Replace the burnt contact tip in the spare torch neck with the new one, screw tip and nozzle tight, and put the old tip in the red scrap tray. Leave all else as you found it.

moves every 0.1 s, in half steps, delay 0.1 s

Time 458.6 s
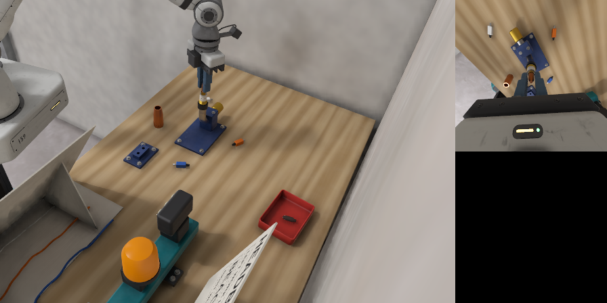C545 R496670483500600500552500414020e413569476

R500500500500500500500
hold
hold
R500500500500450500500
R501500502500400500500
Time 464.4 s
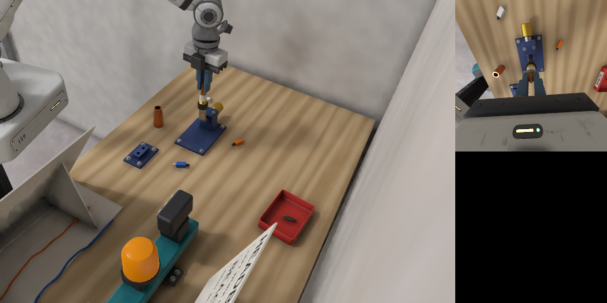C545 R496671483500600499571500429011e413570476

R498500501500534500500
R500500500
hold
hold
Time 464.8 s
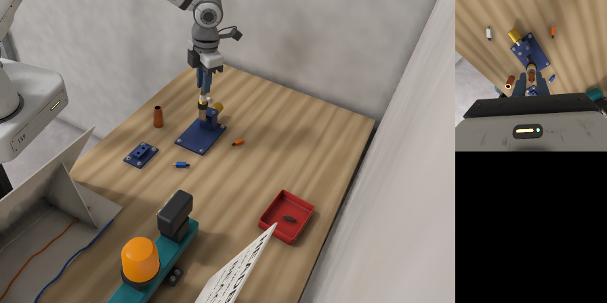C545 R495671483500600499551500414021e413570476

hold
hold
R500498500500450500500
R500498500500402500500
R500498500500374500500
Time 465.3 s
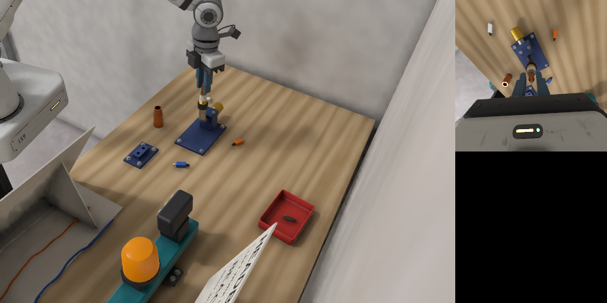C545 R496671483500600499582499443021e413570476

R500500500500372500500
R500500500500370500500
R500498500500370500500
R500498500500370500500
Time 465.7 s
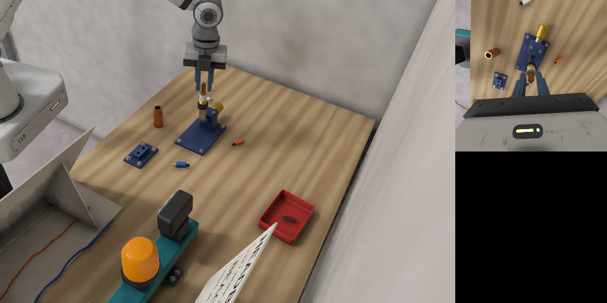C545 R496671483501600500598499518021e413569476

R500498500500372500500
R498500501500372500500
R498500501500372500500
R499500498500370500500
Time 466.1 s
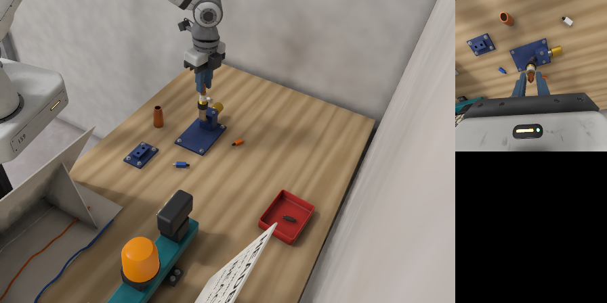C545 R495671483501600500548499588021e413569476

R499500498500370500500
R499500498500370500500
R500498500498372501500
R500498500498372501500
